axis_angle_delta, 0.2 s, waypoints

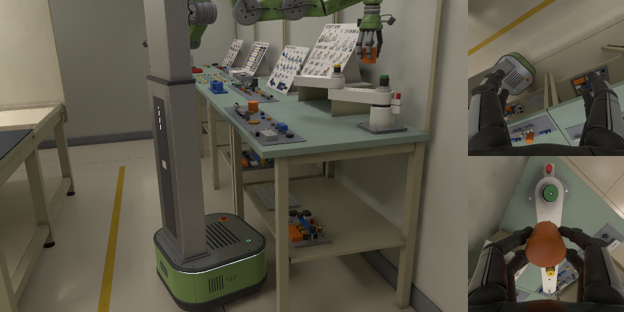R 553 -398 1060, -1 1 -100, -94 -34 1, 37, tips 19 -26 146, 18 26 146, -18 25 146, -18 -25 145. L 22 538 992, 0 0 -100, 68 73 0, 126, tips 18 74 147, 18 -74 147, -18 -74 147, -18 74 147. Base. Camera -659 -1601 1196, 43 85 -30, 88 -46 -4

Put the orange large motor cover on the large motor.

right position: 0.9 -4.8 -1.9; rotation: -0.64 -0.77 -0.02 0.9; gripper: 2.2; thumb: -0.1 1.9 -0.7; index: 0.1 -2.7 -0.9; middle: 0.1 -2.5 -0.9; ring: 0.1 2.5 -0.9
left position: 0.0 0.0 0.0; rotation: 0.71 0.69 0.09 0.1
base: 0.0 0.0 0.0
